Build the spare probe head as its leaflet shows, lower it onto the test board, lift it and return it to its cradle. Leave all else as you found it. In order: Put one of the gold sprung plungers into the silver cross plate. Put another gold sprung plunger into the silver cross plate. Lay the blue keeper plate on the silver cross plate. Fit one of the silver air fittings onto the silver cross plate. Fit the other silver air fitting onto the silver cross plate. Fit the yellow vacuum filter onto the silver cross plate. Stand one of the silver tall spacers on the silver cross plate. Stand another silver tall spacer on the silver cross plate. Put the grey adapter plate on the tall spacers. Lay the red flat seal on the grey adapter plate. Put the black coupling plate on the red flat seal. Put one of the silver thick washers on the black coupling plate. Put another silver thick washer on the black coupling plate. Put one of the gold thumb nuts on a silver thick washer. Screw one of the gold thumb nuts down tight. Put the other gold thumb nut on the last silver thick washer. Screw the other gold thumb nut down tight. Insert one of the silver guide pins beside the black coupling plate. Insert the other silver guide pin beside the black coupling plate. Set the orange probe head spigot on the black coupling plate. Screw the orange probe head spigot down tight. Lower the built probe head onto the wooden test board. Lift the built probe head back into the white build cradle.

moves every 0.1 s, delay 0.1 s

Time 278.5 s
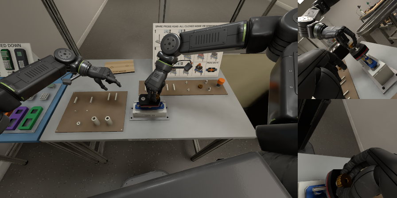C554 R512600328501600501428501430018t512524604i521555605m505555605r492534551l483533546e586532316 L463601342543590494411543512046t512501603i513421603m505464562r492467555l482468550e400564281 E487553

R500499499500570501500r500500498l500500498e538498474
R500499499501567501500
R500499499501562502500r500501498l500501498e513482484
R500499498500558502500
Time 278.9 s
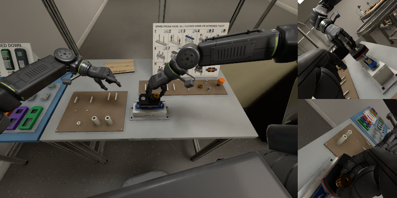C554 R512600329502600500400502501018t512525604i521555605m505555605r492534549l482533544e600532308 L463601343543590494411543512046t512501603i513421603m505464562r492467555l482468550e400564281 E487553

R499499497500557502500
R499499498500561501500
R499499499501567501500t504520493r500501499l500501499
R499498500502571501500e463499525
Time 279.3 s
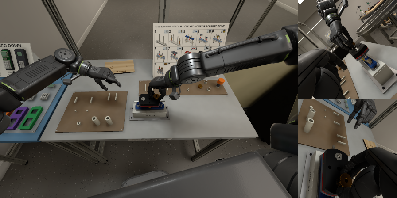C554 R512600328502600498421502561018t512525604i521555605m505555605r492535548l482534543e601529306 L463602343543590494411543512046t512501603i513421603m505464562r492467555l482468550e400565281 E487553

R498498499502572501500e443484528
R498499499502572500500e423464525
R498499499501572499500e407448514
R499499500501573498500e401441501
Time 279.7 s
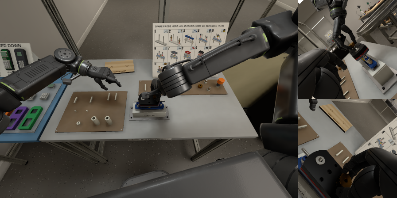C554 R511600328499600498488502599018t513524604i521555605m505555605r492535547l482535542e586525314 L463601343542590494410543512046t512501603i513421603m505464562r492467555l482468550e400564281 E487553

R500498500501573498500e400444487
R500498500501573498500e409456480
R501498499501573498500e421470479
R501498499501573498500e437485483
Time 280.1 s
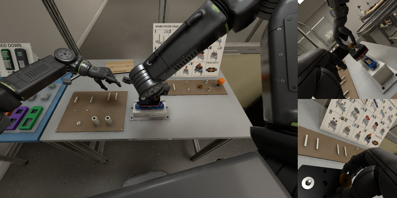C554 R512600329499600499563501578018t513524604i521555605m505555605r492536547l482535542e557508312 L463601343543590494411543512046t512501603i513421603m505464562r492467555l482468550e401564281 E487553

R501498499500571499500e451496489
R500499499500561499500
R500498499500548500500e481507501
R500499499500530500500
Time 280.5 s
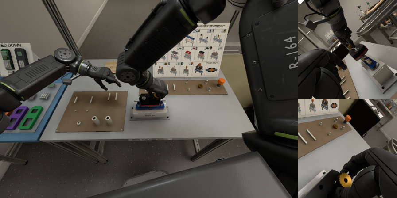C554 R512600329500600500599500514018t513524604i521555605m505555605r492536547l482535542e540504308 L463601343543590494411543512046t512501603i513421603m505464562r492467555l482468550e401564281 E487553

Rt504519493m499491496r500501499
hold
hold
hold
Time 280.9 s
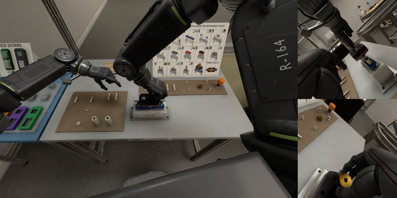C554 R512600329500600500600500495018t513524604i521556605m504554605r492536547l482535542e538505308 L463601342543590494411543512046t512501603i513421603m505464562r492467555l482468550e401564281 E487553

R501499499500497500500t502514496i498493498m500493498
R501499499500493500500t500504499i499498499m500498499
R501499499500483500500t500499500i500501500m500501500
R501499499500472500500t500499500m500501500
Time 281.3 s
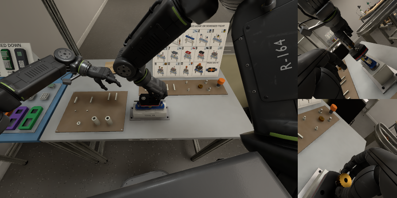C554 R512600329500600500600500499020t514524604i520557605m504555605r492536547l482535542e538505308 L463601342543590494411543512046t512501603i513421603m505464562r492467555l482468550e401564281 E487553

R501499499500456500500t500498500i501502500m500502500
R501500499500443500500t500498500i500502500m500502500
R501500499500434500500t499494500i500505500m500506500r500500501l500500501e527491498
R501500498500430500500t499494500m501505500r500499503l500498504e543499506
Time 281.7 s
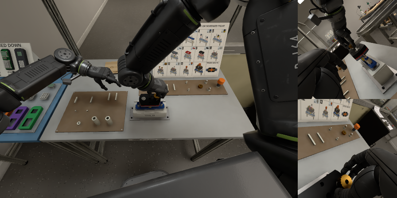C554 R512600329500600500589500546025t514521604i521559605m504558605r492536547l482535542e540502306 L463601342543590494411543512046t512501603i513421603m505464562r492467555l482468550e401564281 E487553

R501499498500429500500t499496500i499503500r500497504l500499503e554503509
R501499498500429500500i499501500r500499504l501498505e567512511
R500500498500429501500e584528514
R500500497500428501500r500500502l500500503e600547513
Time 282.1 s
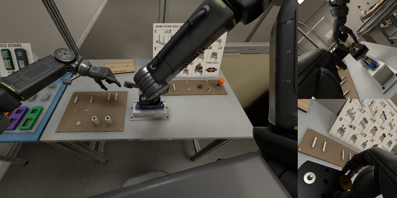C554 R512600329501600499530500596033t513516604i520562605m505562605r492534551l482533547e554502308 L463601343543590494411543512046t512501603i513421603m505464562r492467555l482468550e401564281 E487553

R501500498500428501500r500500502l500500502e607561506
R503500499501429501500e601567494
R503500500501430501500r500500502e585564486
R503500500501432501500l500500501e563555483
